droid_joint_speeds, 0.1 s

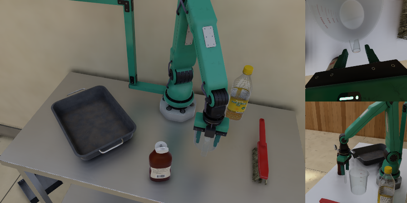R joints -30 0 133 47 30, 260 149 129, 0 0 -100, 0 100 0, 52. Camera 846 98 872, -69 -18 -70, -26 97 0

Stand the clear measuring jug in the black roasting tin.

[0.00, 0.18, 0.07, -0.24, -0.03, 0.53]
